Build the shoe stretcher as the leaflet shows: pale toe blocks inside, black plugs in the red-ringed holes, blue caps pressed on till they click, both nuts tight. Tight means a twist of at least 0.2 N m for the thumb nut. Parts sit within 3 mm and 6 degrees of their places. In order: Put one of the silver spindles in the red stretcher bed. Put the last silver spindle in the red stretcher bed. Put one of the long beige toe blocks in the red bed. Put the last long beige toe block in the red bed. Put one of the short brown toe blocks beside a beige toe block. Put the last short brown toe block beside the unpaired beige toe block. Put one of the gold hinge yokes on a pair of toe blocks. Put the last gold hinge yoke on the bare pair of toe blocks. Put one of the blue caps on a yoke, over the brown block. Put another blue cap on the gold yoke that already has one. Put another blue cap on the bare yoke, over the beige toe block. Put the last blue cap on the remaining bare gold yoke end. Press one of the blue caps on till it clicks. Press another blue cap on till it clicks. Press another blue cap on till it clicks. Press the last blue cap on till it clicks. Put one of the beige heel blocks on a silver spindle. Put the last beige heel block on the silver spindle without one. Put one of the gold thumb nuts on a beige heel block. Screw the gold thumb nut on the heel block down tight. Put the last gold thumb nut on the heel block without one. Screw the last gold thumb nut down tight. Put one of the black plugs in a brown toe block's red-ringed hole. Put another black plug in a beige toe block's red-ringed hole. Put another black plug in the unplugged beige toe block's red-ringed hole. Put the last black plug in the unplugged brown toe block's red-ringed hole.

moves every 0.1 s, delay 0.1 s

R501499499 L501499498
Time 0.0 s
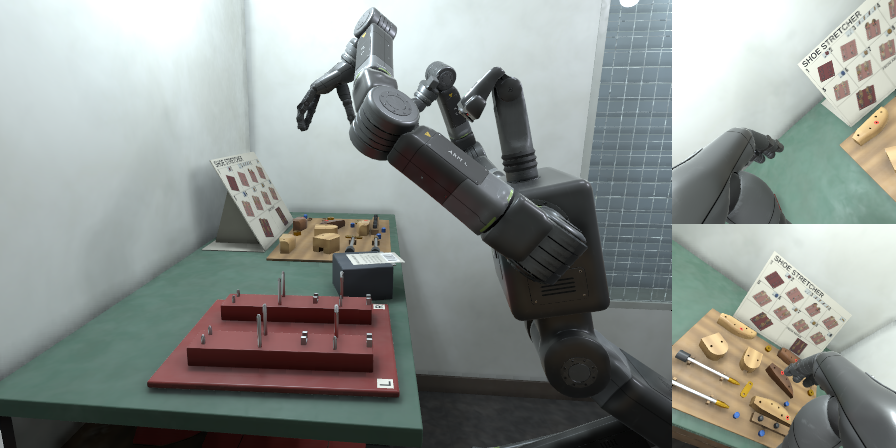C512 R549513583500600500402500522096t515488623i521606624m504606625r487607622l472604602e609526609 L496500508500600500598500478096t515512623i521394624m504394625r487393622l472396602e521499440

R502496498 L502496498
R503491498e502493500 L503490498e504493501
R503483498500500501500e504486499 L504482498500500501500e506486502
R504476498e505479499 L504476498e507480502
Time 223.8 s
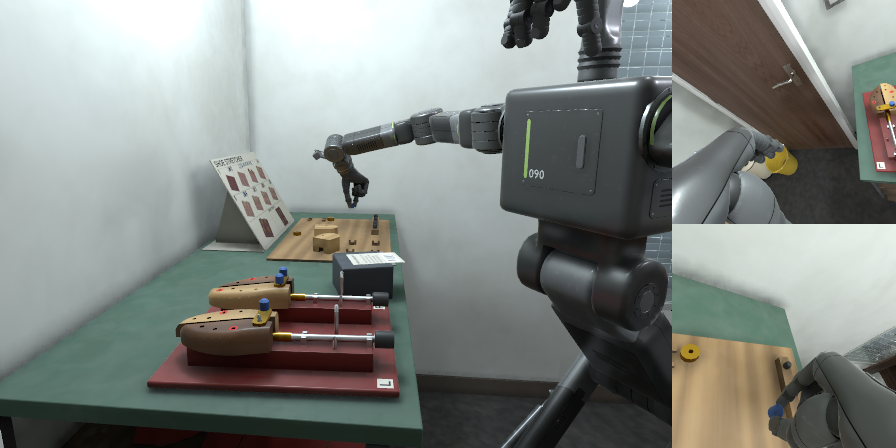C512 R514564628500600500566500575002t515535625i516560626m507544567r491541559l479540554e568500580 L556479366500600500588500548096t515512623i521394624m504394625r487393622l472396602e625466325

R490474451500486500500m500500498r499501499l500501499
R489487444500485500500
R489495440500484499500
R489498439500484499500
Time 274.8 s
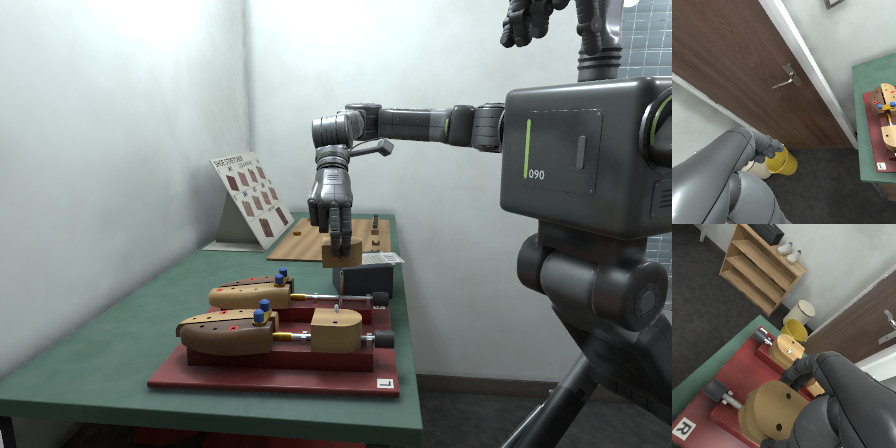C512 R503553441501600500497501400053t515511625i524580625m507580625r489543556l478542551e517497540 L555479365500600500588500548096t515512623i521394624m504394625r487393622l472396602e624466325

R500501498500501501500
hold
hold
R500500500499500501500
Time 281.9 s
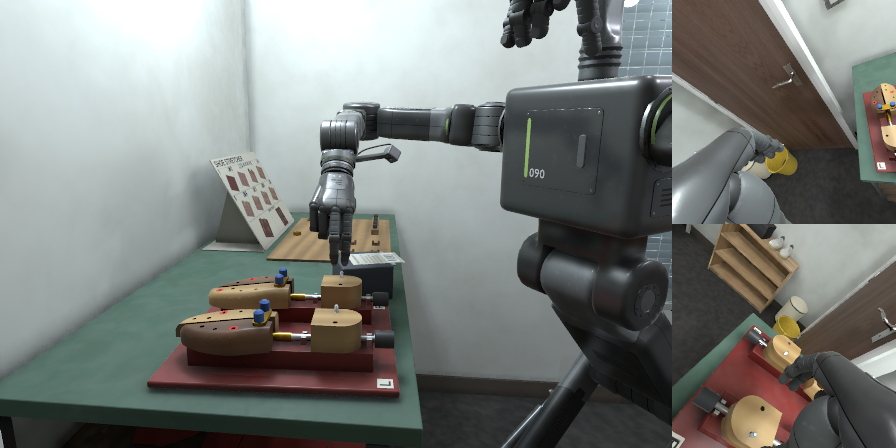C512 R503554438497600499494499400071t515504625i524590626m506590625r490540565l479539559e516497539 L555479365500600500588500548096t515512623i521394624m504394625r487393622l472396602e625466325

hold
hold
hold
R500500502
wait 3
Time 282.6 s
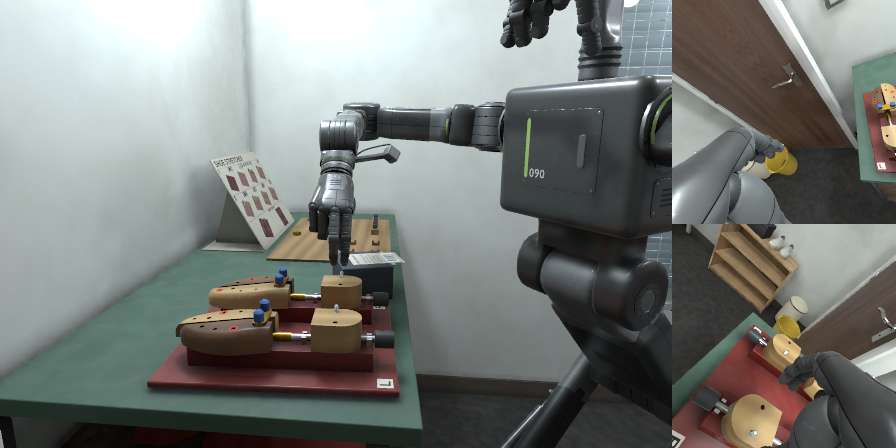C512 R503554438497600499494499400071t515504625i524590626m506590625r490540566l479539559e517497539 L555479365500600500588500548096t515512623i521394624m504394625r487393622l472396602e625466325

hold
Rt500498500i499503500m500494499
Rt500493500i496508500m499478491
Rt500488499i494513499m499458469
Rt500487499i493512499m500462455
Rt500490498i495507498m501478461
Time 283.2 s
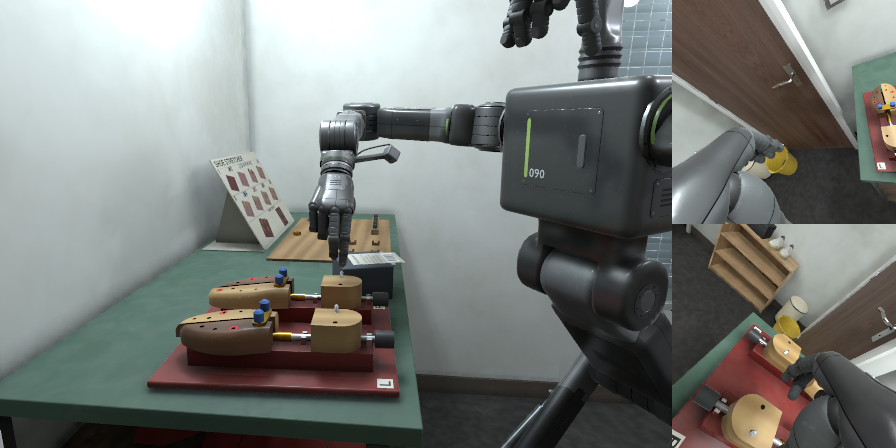C512 R503554438497600499494499400069t515497624i521598625m505565614r490540566l479539559e517497539 L555479365500600500588500548096t515512623i521394624m504394625r487393622l472396602e625466325

Rt500495499m501494479
Rm500499493
hold
R501499503500501500500t500504501i499498500m500500499
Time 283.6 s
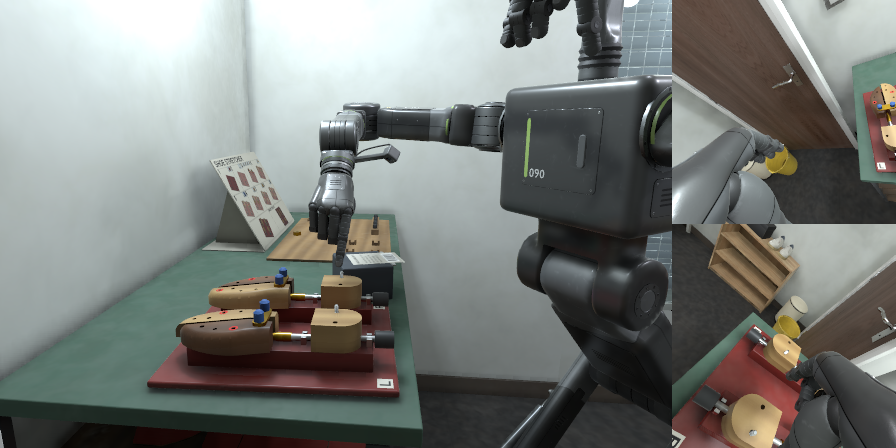C512 R503554438497600499494499400070t515488623i516601625m506543575r490540566l479539559e517497539 L555479365500600500588500548096t515512623i521394624m504394625r487393622l472396602e625466325

R498499515500504500500t500510501i499493500
R495499530500509500500t500511501i500490500
R491500545500513500500t500513500i500493499
R490501553500516499500t500512500i500492499
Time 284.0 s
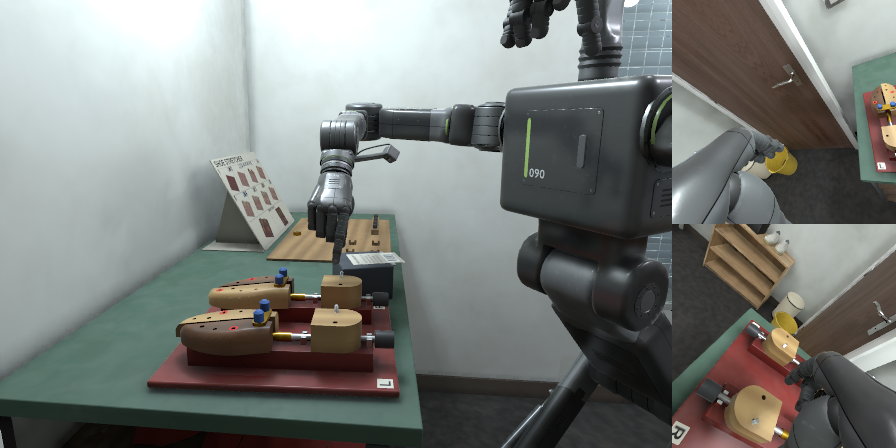C512 R502554444497600500488499401056t515497624i515593626m506543575r490540566l479539559e519497544 L555479365500600500588500548096t515512623i521394624m504394625r487393622l472396602e625466325

R489502557500517499500t500512500i500489500
R489502557500517499500t500513500i500488500
R488502557500517500500t500512500i500488500
R489502556500517500500t500509500i500495500
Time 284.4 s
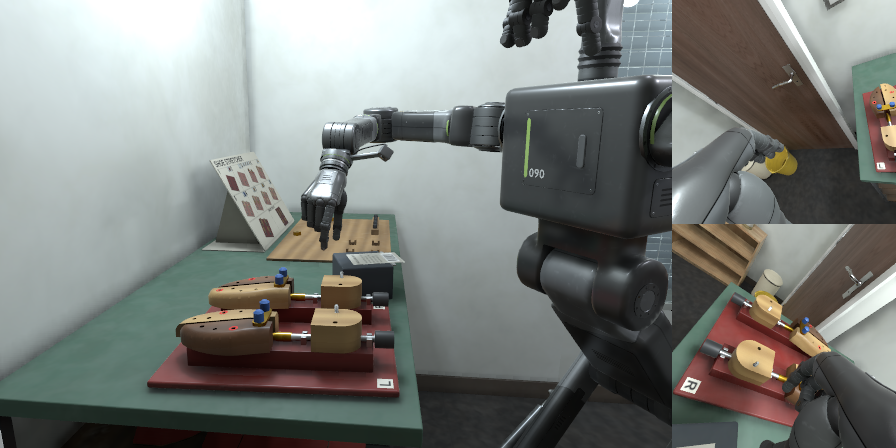C512 R497555465498600500466499406036t515511624i515581626m506543575r490540566l479539559e533499561 L556479365500600500588500548096t515512623i521394624m504394625r487393622l472396602e625466325

R488502557500517500500t500502500i500495500
R488502556501517499500t500501500
R488502556501517499500
R488502556500517500500t501509498i501490498m500500498r500500498l500500499
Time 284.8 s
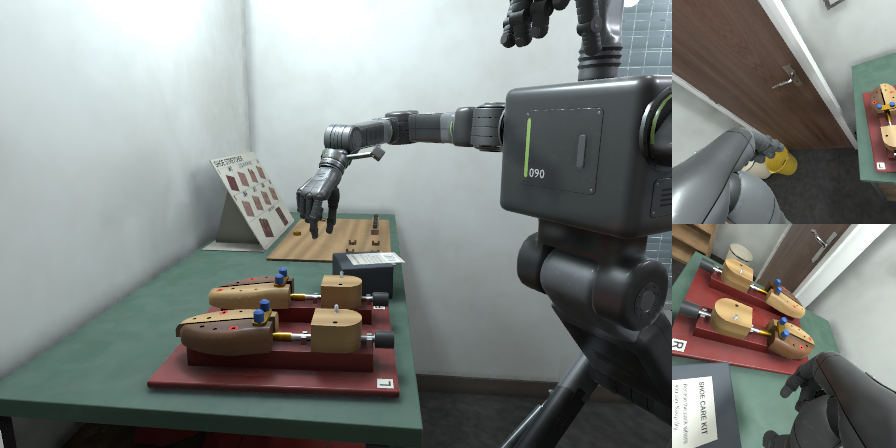C512 R492556488498600500445499416025t515518624i515574626m506543574r490540566l479539559e549501573 L556479365500600500588500548096t515512623i521394624m504394625r487393622l472396602e625466325

R488502557500517500500t500501500i500498500m500501500r499500500l500499500e535504515
R488502556500517500500t500501500i500502500m500500501r499500500l500500501e531506511 Le499502500
R488502556501517499500t499497501i499505501m500500501r500500501l500500501e528506510
R488502555501517499500e525503508
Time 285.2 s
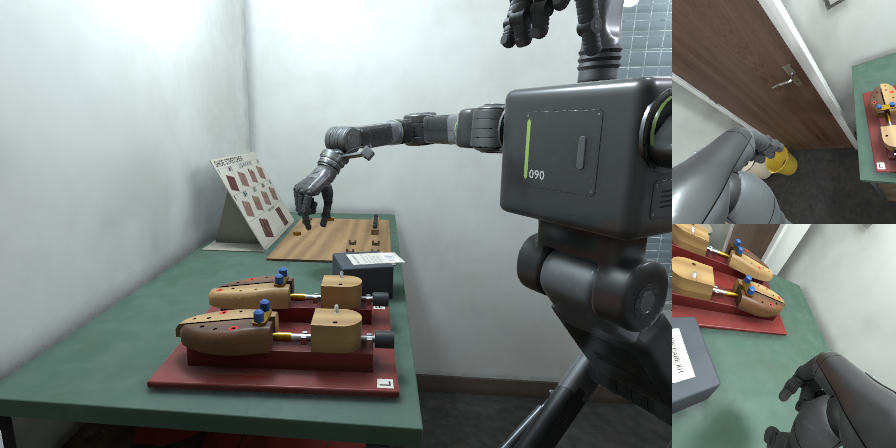C512 R487557511499600500427499432020t515522624i516570625m506544574r490540566l479539559e563502579 L556479366500600500588500548096t515512623i521394624m504394625r487393622l472396602e624466325

R488502556500518499500e522502506
R488502556500517500500e519502505
R488502556500517500500e515503504
R488502555501517500500e512502502
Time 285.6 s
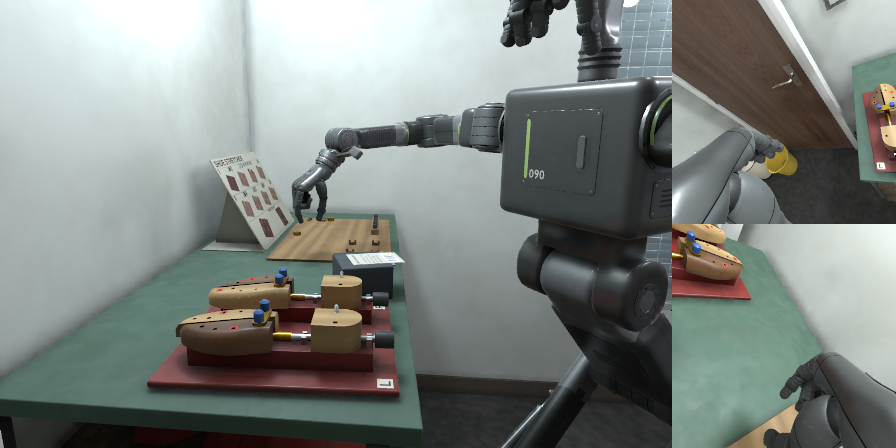C512 R483558533500600499413499451023t515520624i515573626m506543574r490540566l479539560e572504581 L556479366500600500588500548096t515512623i521394624m504394625r487393622l472396602e624466325

R488502556501518500500e508502502
R488501556501517500500e505501501
R488501556500517500500e502500500
R488501556500517500500e498500500
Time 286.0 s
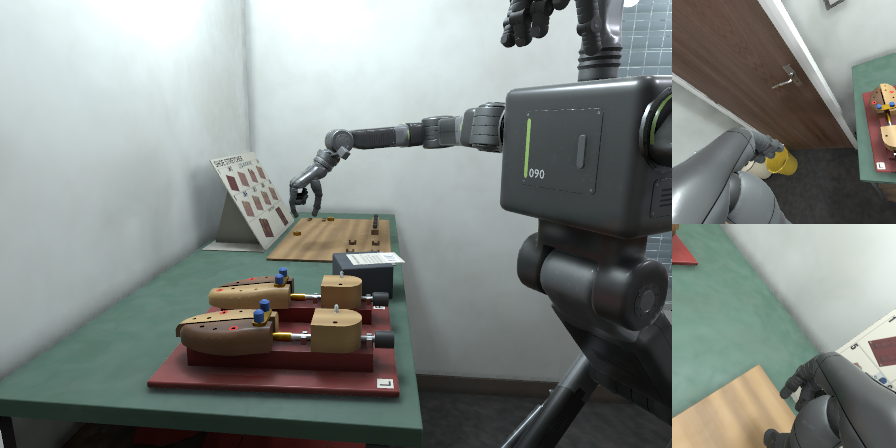C512 R478559556500600500404500472023t515520624i515573626m506543574r490540566l479539560e576504582 L556479366500600500588500548096t515512623i521394624m504394625r487393622l472396602e624466325

R488502555500517500500e495499499
R488502555501517500500e492499499
R488503555501518500500e488498499
R488506554501517500500e484498497
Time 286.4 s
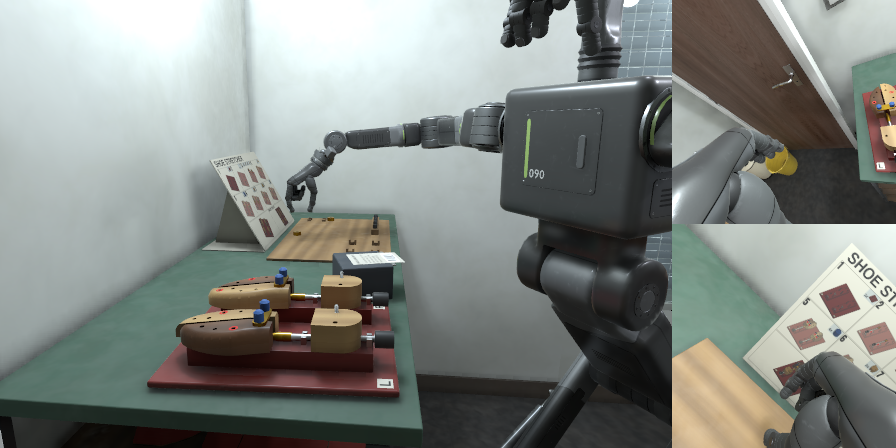C512 R473560578500600499400500495023t515520624i515573626m506543574r490540566l479539560e574504582 L556479366500600500588500548096t515512623i521394624m504394625r487393622l472396602e624466325

R488515551501516500500e480498496
R490524544501514500500e478499493
R493528529501509500500
R496525514501505500500
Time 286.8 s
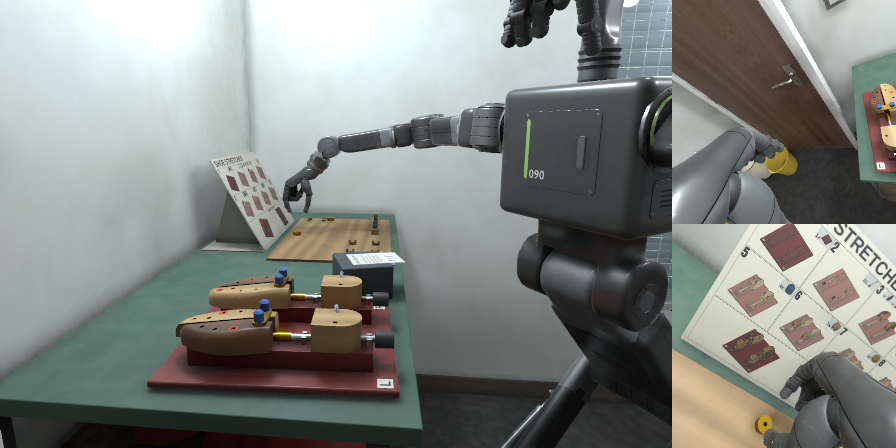C512 R468566599501600499402501517023t515520624i515573626m506543574r490540566l479539560e567503580 L556479366500600500588500548096t515512623i521394624m504394625r487393622l472396602e624466325

R498516503
hold
hold
hold
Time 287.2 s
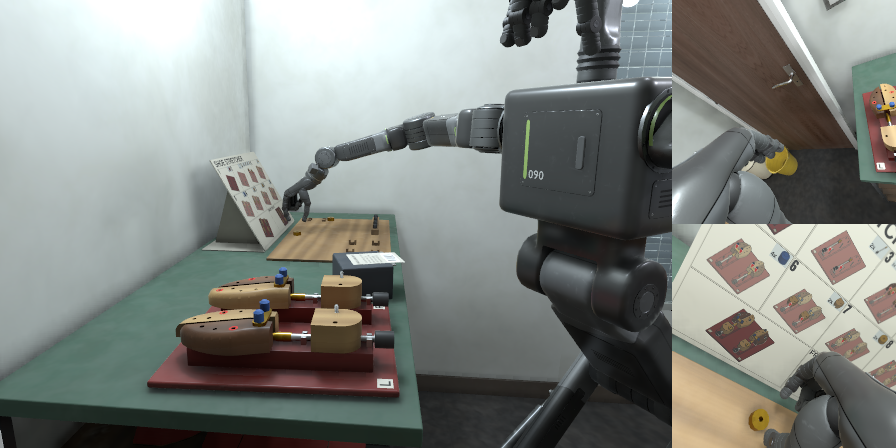C512 R467573603501600499402501522023t515520624i515573626m506543574r490540566l479539560e563503579 L556479366500600500588500548096t515512623i521394624m504394625r487393622l472396602e624466325

hold
R500499499
hold
R500498498
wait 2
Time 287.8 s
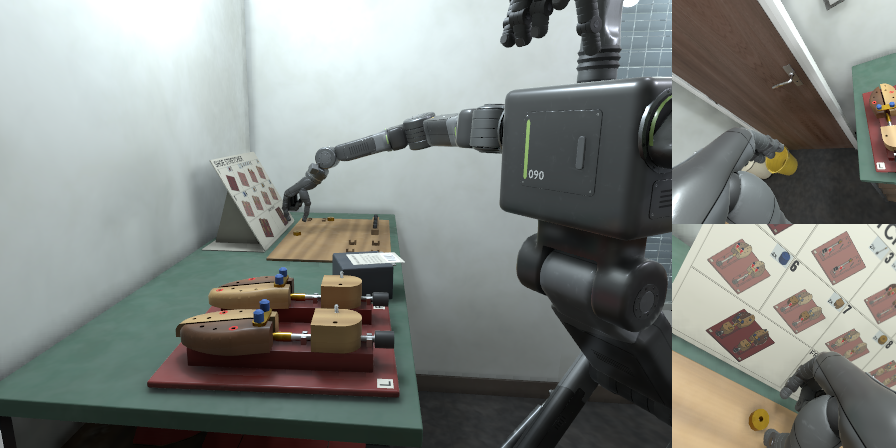C512 R467573603500600500402501522023t515520624i515573626m506543574r490540566l479539560e563503579 L556479366500600500588500548096t515512623i521394624m504394625r487393622l472396602e624466325

hold
R500507498
R501515497500500501500
R501521498
R500521499
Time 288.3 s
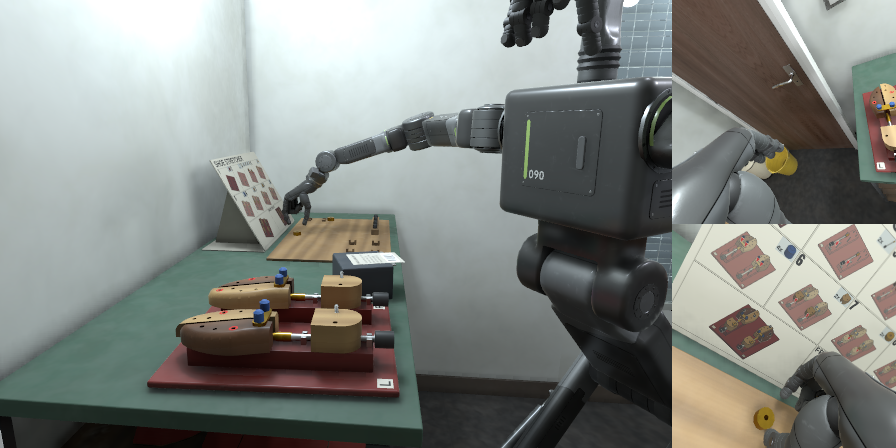C512 R468577602500600499402500522023t515520624i515573626m506543574r490540566l479539560e562503579 L556479366500600500588500548096t515512623i521394624m504394625r487393622l472396602e624466325

R499517499
R500512498
R500506498
hold
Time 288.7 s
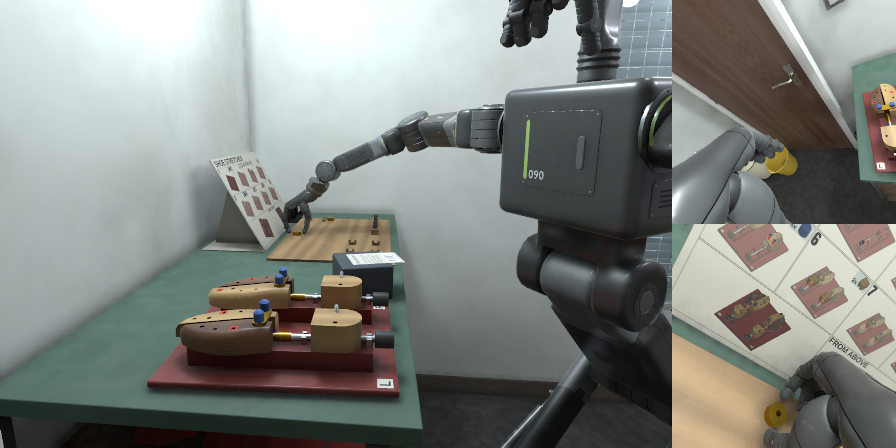C512 R467584602500600499402500522023t515520624i515573626m506543574r490540566l479539560e559504577 L556479366500600500588500548096t515512623i521394624m504394625r487393622l472396602e624466325

hold
hold
Rt500504500i500497500
Rt500506500i500494500
Rt500506500
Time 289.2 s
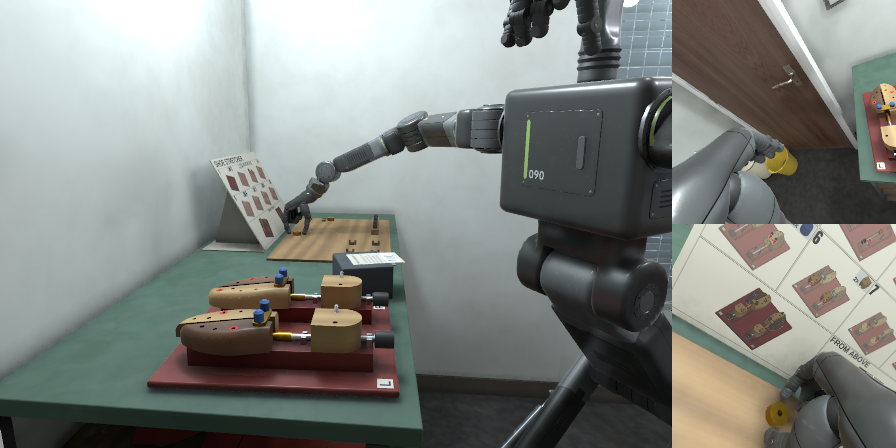C512 R467584602499600500402499522021t515522624i515572626m506543574r490540566l479539560e559504577 L556479366500600500588500548096t515512623i521394624m504394625r487393622l472396602e624466325

Rt500505500i500494500
Rt500505500i500493500
Rt500505500i500493500
Rt500505500i501492500
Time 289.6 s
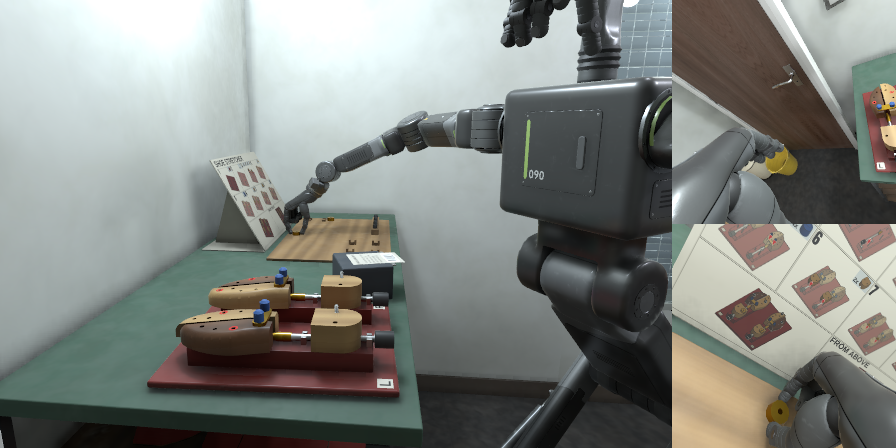C512 R467584602499600500402499522012t515528625i515567626m506543574r490540566l479539560e559504577 L556479366500600500588500548096t515512623i521394624m504394625r487393622l472396602e624466325

Rt500503499i501494498
Rt501507498i502490497m500500498r500500498l500500498
Rt501510497i502488496m500500497r500500497l501500497
R500497499t501511497m500500497
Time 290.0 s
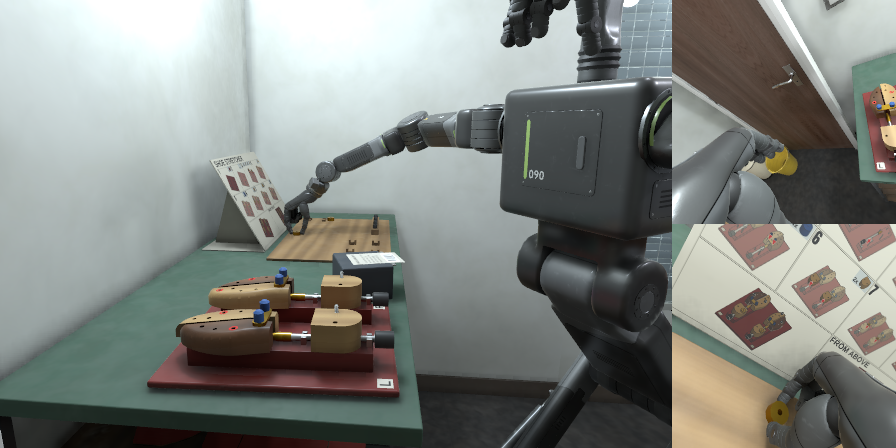C512 R467584602499600500402499522011t515528625i515564626m506543573r490540565l478539559e559504577 L556479366500600500588500548096t515512623i521394624m504394625r487393622l472396602e624466325

R500484499t501512497m500500497r500500497l501501497
R500468498m500500497r500500497
R500452497t501511497m500500497l501500498
R501445494m500500497r500500497l500500498
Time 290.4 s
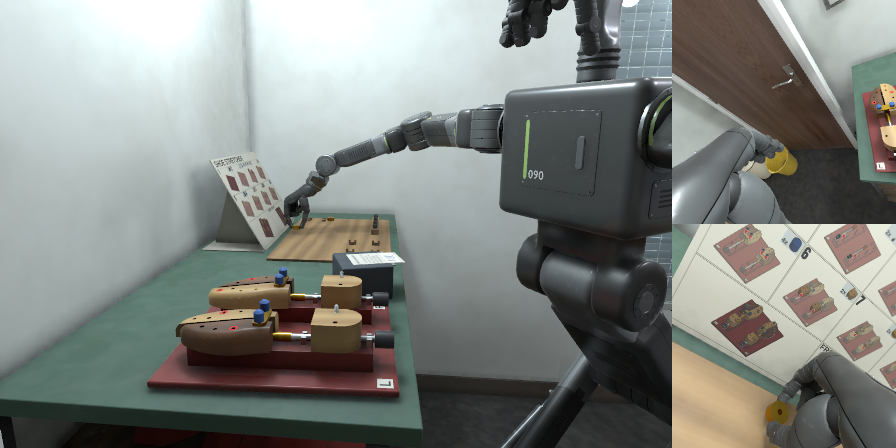C512 R467577602500600500402500522010t515529625i516564626m506544569r490540561l479540556e562503578 L555479366500600500588500548096t515512623i521394624m504394625r487393622l472396602e624466325

R502446482e518502505 Le499499500
R504454468i501488497m500500497r500501497l500500498
R506470454
R509484446500501499500m500500497r500501498l500501498
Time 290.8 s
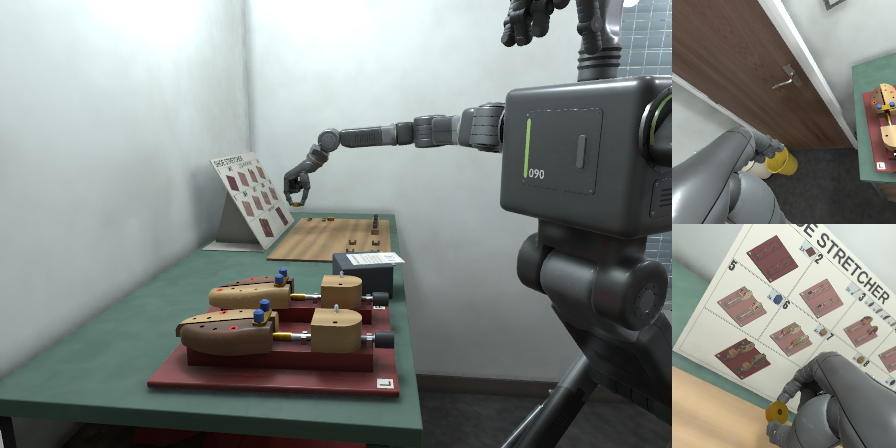C512 R469557594499600500402499522010t515529624i515564626m506544566r490540558l479540553e569504581 L556478366500600500588500548096t515512623i521394624m504394625r487393622l472396602e624466324

R510494441
R509497441e504502502
R509500440500501500500m500501499r499501499l500501499
R508499440500501500500
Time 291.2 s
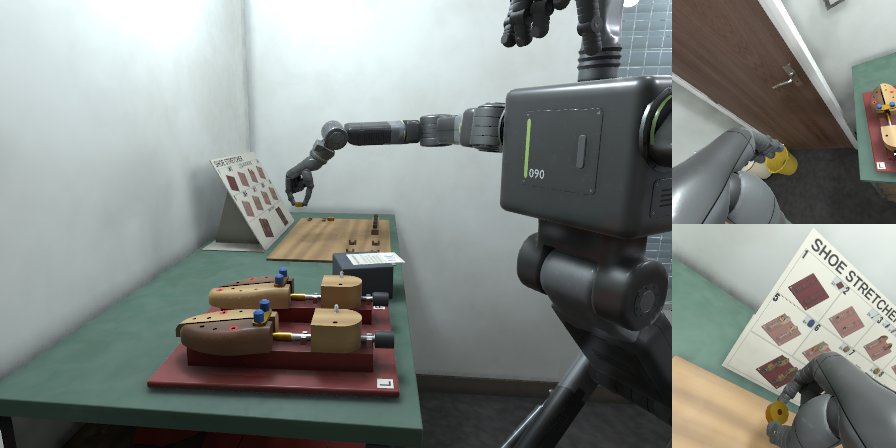C512 R473555571500600500403500523010t515529624i515564626m506544564r490541557l478541552e574503582 L556479366500600500588500548096t515512623i521394624m504394625r487393622l472396602e624466325

R509500440
R509500440r500502499
R509500441500501499500
R509499440
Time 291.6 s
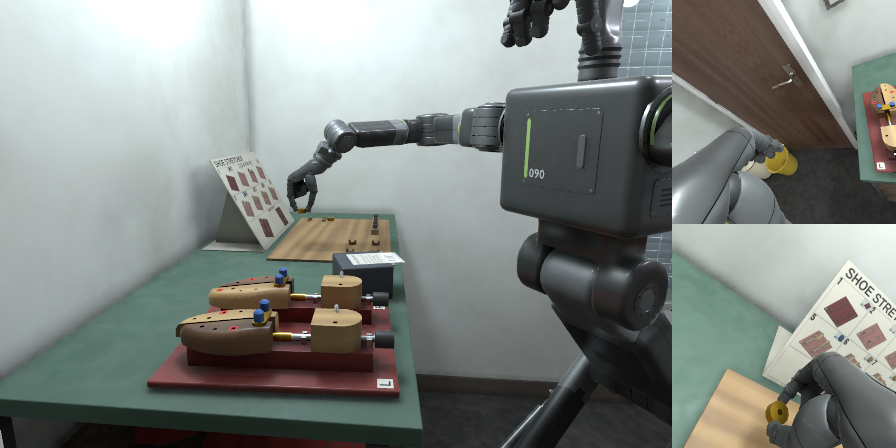C512 R477555548499600500403499524010t515529624i515564626m506545563r490543556l478542551e571502581 L556479366500600500588500548096t515512623i521394624m504394625r487393622l472396602e624466325

R509499440
R510500440499501500500
R509500441
R509499441500501500500
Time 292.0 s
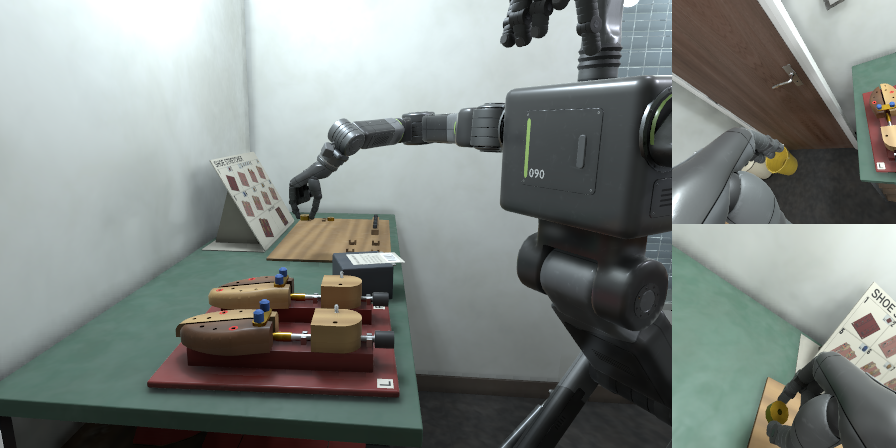C512 R481555525500600500403500525010t515529624i515564626m506545563r490543556l478542551e560501578 L556479366500600500588500548096t515512623i521394624m504394625r487393622l472396602e624466325

R509499440
R510499440500501499500e452496472
R510500441e452494466
R509499441500501500500e452493461
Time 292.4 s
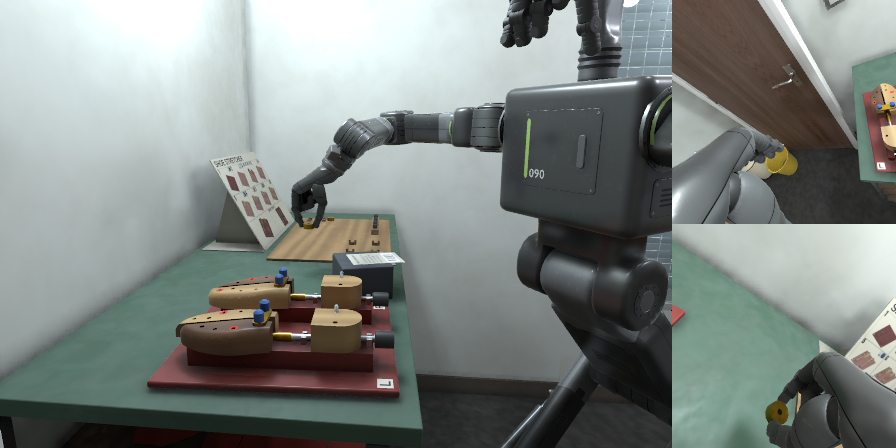C512 R485556502500600500404500527010t515529624i515564626m506545563r490543556l478542551e543501569 L556479366500600500588500548096t515512623i521394624m504394625r487393622l472396602e624466325

R510500441
R510500440
R510500441500501499500
R510499441e463498444
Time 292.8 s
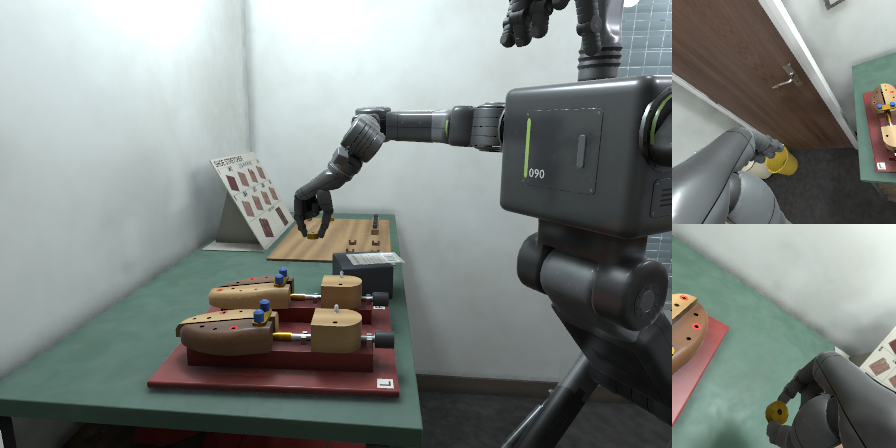C512 R489556478500600500404500527010t515529624i515564626m506545563r490543556l478542551e525499552 L555479365500600500588500548096t515512623i521394624m504394625r487393622l472396602e624466325

R510499442e468497441
R510499442e473498441
R510500442500501500500e478501440
R510499441e483501438
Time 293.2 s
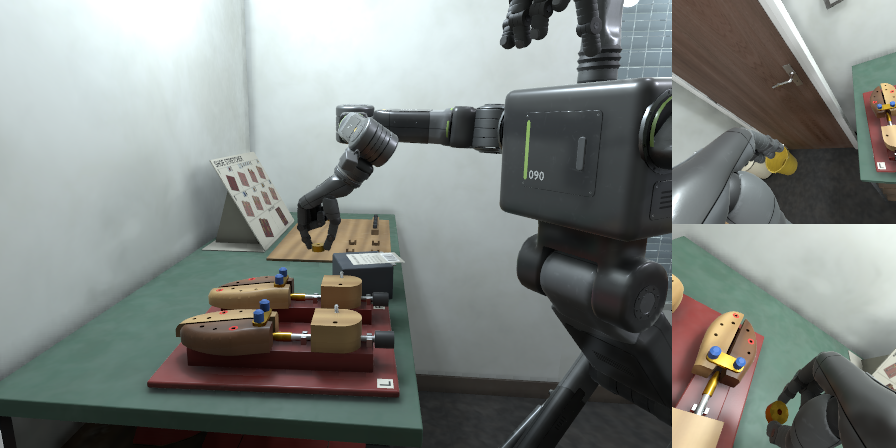C512 R493556455501600500404501528010t515529624i515564626m506545563r490543556l478542551e512499530 L555479365500600500588500548096t515512623i521394624m504394625r487393622l472396602e624467325

R510499442e489500436
R510499443e494491437
R510499442499501500500e499490436
R510500443e503495438
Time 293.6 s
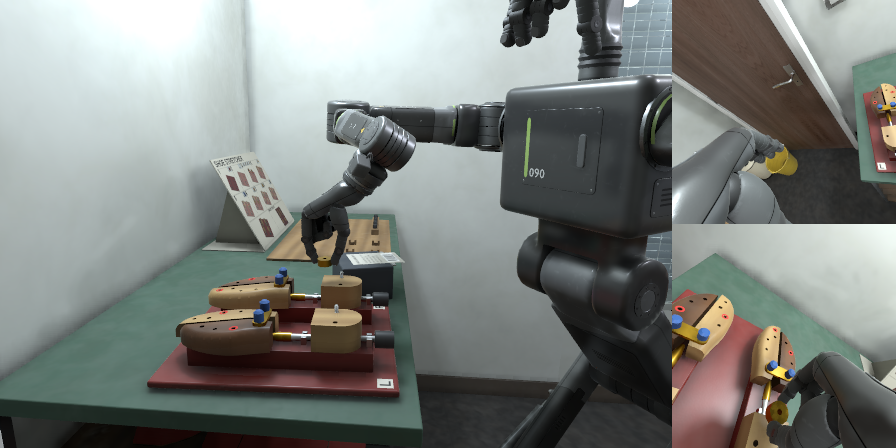C512 R496556432501600501404501529010t515529624i515564626m506545563r490543556l478542551e507498504 L555479365500600500588500548096t515512623i521394624m504394625r487393622l472396602e624466325

R510500443
R510503447500501501500
R508507459
R506510471
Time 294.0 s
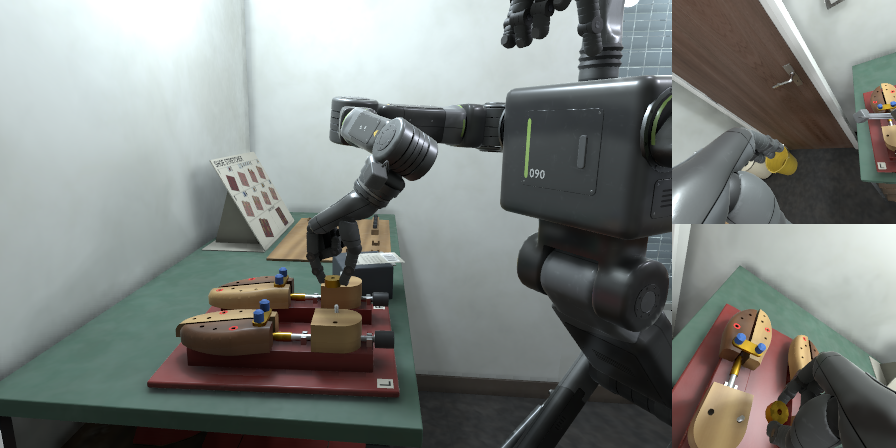C512 R500557410501600501405500531010t515529624i515564626m506545563r490543556l478542551e510497481 L555479365500600500588500548096t515512623i521394624m504394625r487393622l472396602e624466325

R503507487499500500500
hold
hold
hold
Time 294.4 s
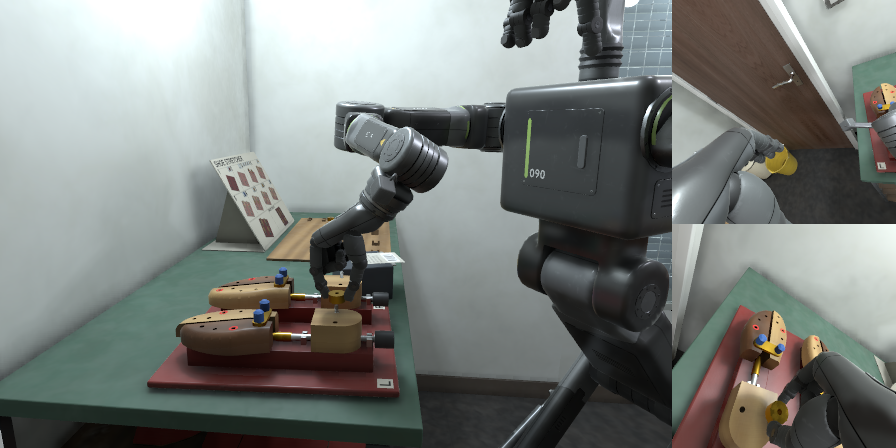C512 R502560404501600500405500531010t515529624i515564626m506545563r490543556l478542551e512500473 L555479365500600500588500548096t515512623i521394624m504394625r487393622l472396602e624466325

hold
hold
hold
R500498503
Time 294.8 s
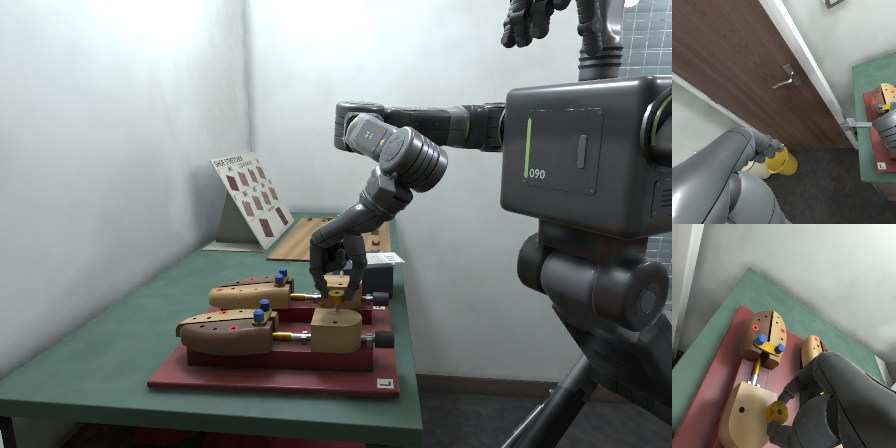C512 R501560404500600500405500531010t515529624i515564626m506545563r490543556l478542551e512500473 L555479365500600500588500548096t515512623i521394624m504394625r487393622l472396602e624466325

hold
hold
R501499501
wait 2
R501500501
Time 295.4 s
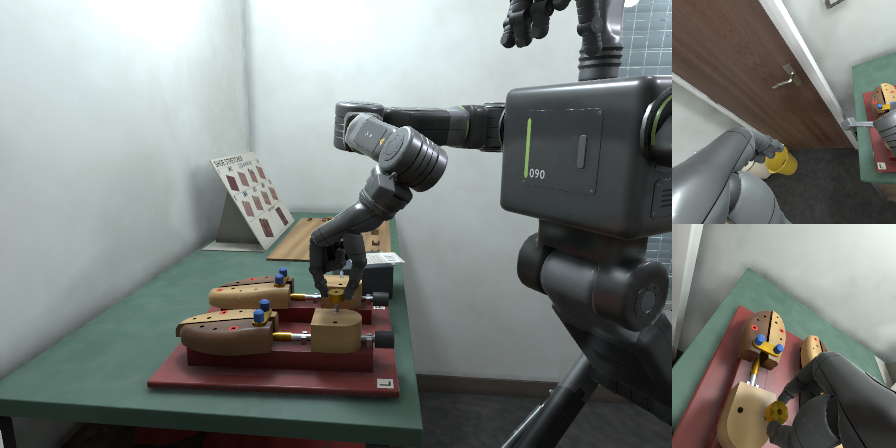C512 R501560405500600500405500531010t515529624i515564626m506545563r490543556l478542551e512500474 L555479365500600500588500548096t515512623i521394624m504394625r487393622l472396602e624466325

R501501501
R500503500
R500504500
R500504501
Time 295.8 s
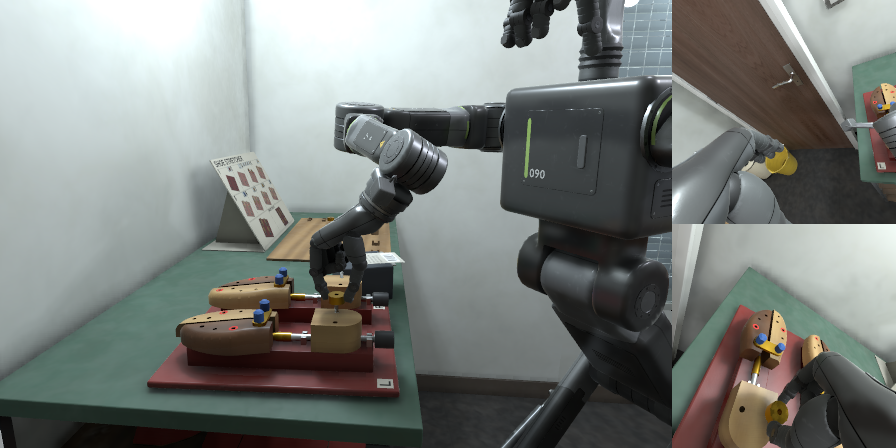C512 R501561404500600500405500531010t515529624i515564626m506545563r490543556l478542551e512500473 L555479365500600500588500548096t515512623i521394624m504394625r487393622l472396602e624466325

R501503502
R501502502
R501502502
R500502501
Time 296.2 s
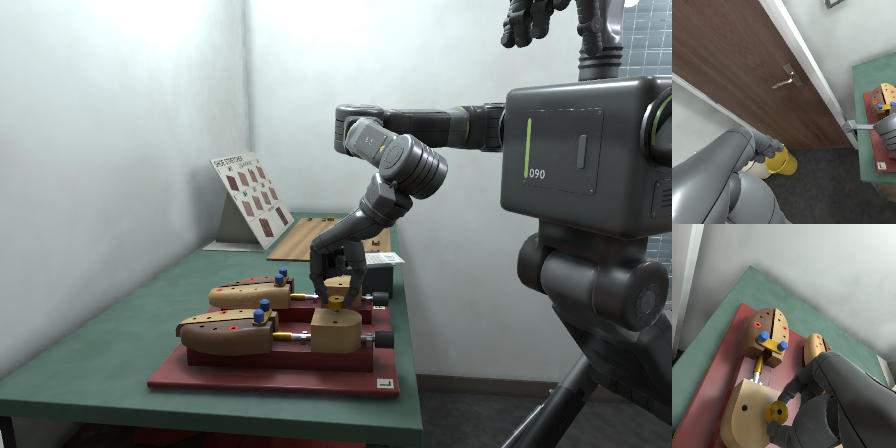C512 R501562404500600500405500531010t515529624i515564626m506545563r490543556l478542551e512501473 L555479365500600500588500548096t515512623i521394624m504394625r487393622l472396602e624466325

R500503501
hold
R501501502
R501500501
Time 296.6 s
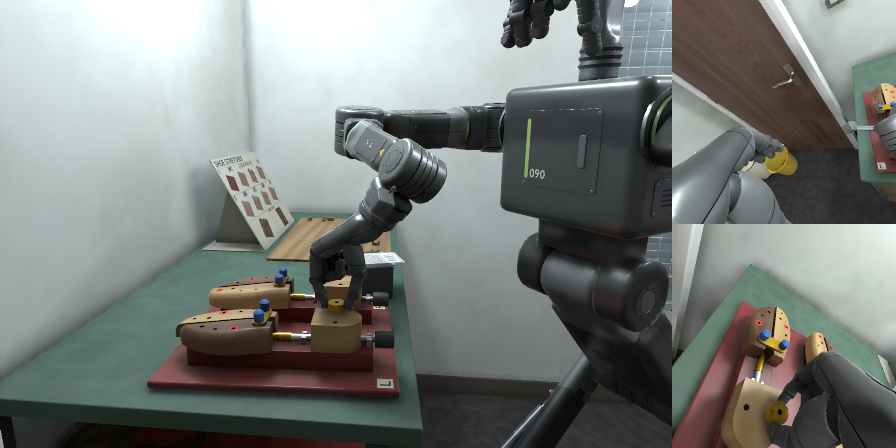C512 R501564404500600500405500531010t515529624i515564626m506545563r490543556l478542551e512502473 L555479365500600500588500548096t515512623i521394624m504394625r487393622l472396602e624466325

hold
hold
R501500502500521500500t502516496i503484495e506500484
R501500502500542500500t502517495i503482494e513495468
R501500501500553500500t502518495e517498462
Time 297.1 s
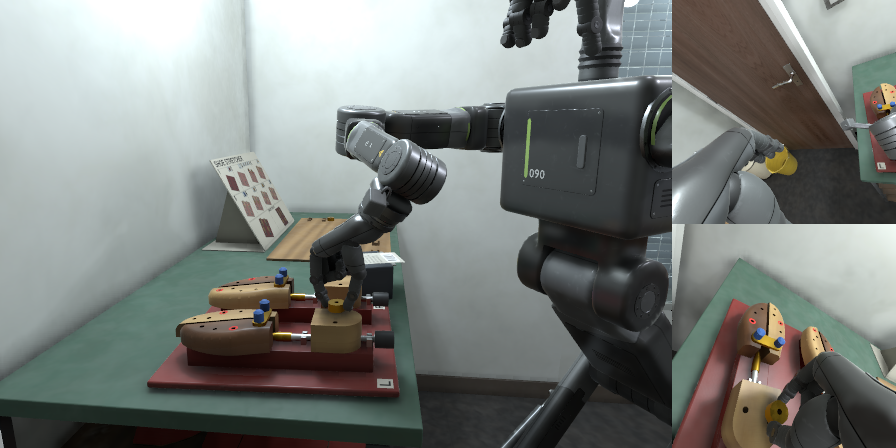C512 R501564404500600500412501547010t515529624i516564626m506545563r490543556l478542551e513502471 L555479365500600500588500548096t515512623i521394624m504394625r487393622l472396602e624466325

R501499501500555500500
R501500502501555500500t502517495e519507468
R501500502501552500500t503517495e520498469
R501499501500541500500e516493476
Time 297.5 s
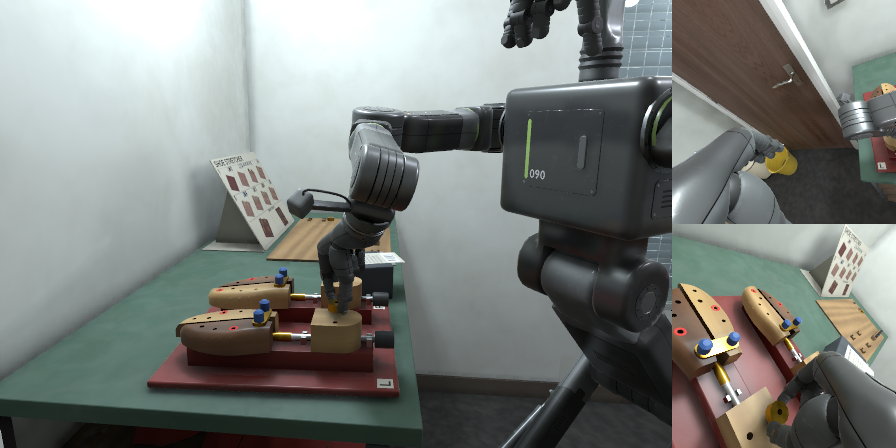C512 R502564404501600500466500594010t515529624i515563626m506545563r490543556l478542551e520503458 L555479365500600500588500548096t515512623i521394624m504394625r487393622l472396602e624466325

R501499501500527500500
R501499502500518500500e507499490
R501499502500516500500e507497491
R501500502500516500500e509490489
